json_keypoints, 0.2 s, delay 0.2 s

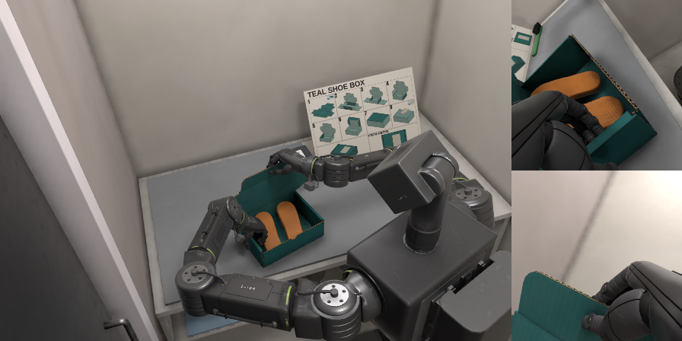R 555 22 284, 57 47 -68, 75 5 66, 0, tips 14 35 104, 18 46 106, 4 43 103, -11 40 102, -23 40 91. L 513 134 73, 2 14 -99, 7 99 14, 31, tips 12 -17 104, 17 -61 105, 3 -61 105, -10 -62 102, -23 -64 92. Base. Camera -301 579 1203, 64 -38 -67, -57 -81 -9
{"right": {"points": [486.4, -33.9, 365.1, 547.4, 21.4, 277.2, 562.3, 22.4, 290.5], "thumb": [14.3, 35.3, 103.7], "index": [18.3, 45.7, 105.9], "middle": [3.6, 42.7, 103.4], "ring": [-10.8, 39.6, 101.8], "little": [-22.5, 39.7, 90.8]}, "left": {"points": [511.3, 117.0, 192.2, 515.2, 158.7, 76.9, 511.5, 108.5, 69.9], "thumb": [12.3, -17.4, 104.3], "index": [17.2, -60.6, 105.4], "middle": [3.3, -61.1, 105.3], "ring": [-10.3, -61.8, 101.8], "little": [-23.4, -63.6, 91.9]}, "base": [0.0, 0.0, 0.000]}

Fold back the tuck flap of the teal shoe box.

{"right": {"points": [488.2, -34.2, 362.6, 549.1, 20.8, 274.5, 564.0, 21.8, 287.7], "thumb": [12.4, 64.3, 86.7], "index": [15.4, 22.5, 93.8], "middle": [4.3, 31.5, 96.3], "ring": [-10.1, 36.3, 99.7], "little": [-22.6, 39.2, 91.2]}, "left": {"points": [511.9, 117.9, 176.5, 515.2, 152.2, 60.2, 512.6, 116.7, 55.2], "thumb": [12.4, -24.8, 104.3], "index": [17.1, -51.0, 105.5], "middle": [3.3, -52.5, 105.4], "ring": [-10.3, -54.9, 101.8], "little": [-23.6, -54.9, 91.9]}}
